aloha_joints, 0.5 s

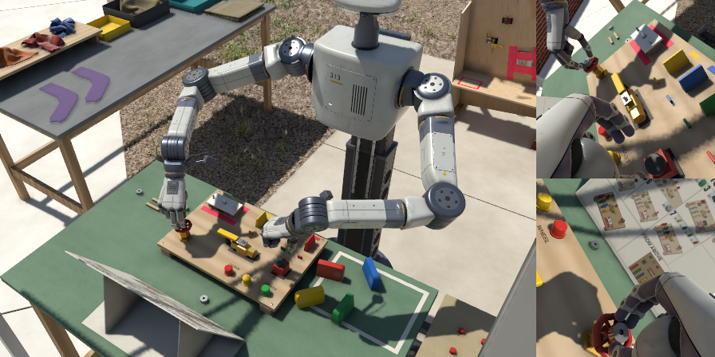R joints 54 57 -63 92 71 -51 0, 604 -294 962, -1 -1 -100, 86 50 -1, 22, tips 15 28 123, 23 66 125, 6 65 125, -10 41 60, -22 41 54. L joints 64 29 -69 85 92 -67 -43, 551 30 992, 0 -1 -100, 0 100 -1, 41, tips 15 -19 124, 24 -75 126, 7 -74 125, -10 -40 66, -22 -39 60. Torso joints 789. Base. Camera 1295 532 2013, -61 -44 -65, -57 82 -3
[1.125, 0.503, -1.204, 1.483, 1.600, -1.167, -0.750, 0.42, 0.015, -0.019, 0.124, 0.024, -0.075, 0.126, 0.007, -0.074, 0.125, -0.010, -0.040, 0.066, -0.022, -0.039, 0.060, 0.950, 0.999, -1.093, 1.598, 1.240, -0.884, 0.002, 0.23, 0.015, 0.028, 0.123, 0.023, 0.066, 0.125, 0.006, 0.065, 0.125, -0.010, 0.041, 0.060, -0.022, 0.041, 0.054, 0.789, 0.000, 0.000, 0.000]

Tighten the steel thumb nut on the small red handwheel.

[1.125, 0.503, -1.203, 1.483, 1.601, -1.167, -0.751, 0.42, 0.015, -0.019, 0.124, 0.024, -0.075, 0.125, 0.007, -0.074, 0.125, -0.010, -0.040, 0.066, -0.021, -0.039, 0.060, 1.065, 0.801, -1.066, 1.122, 1.818, -1.321, -1.292, 0.25, 0.015, 0.027, 0.124, 0.023, 0.066, 0.125, 0.007, 0.066, 0.125, -0.010, 0.040, 0.065, -0.021, 0.039, 0.059, 0.788, 0.000, 0.000, 0.000]
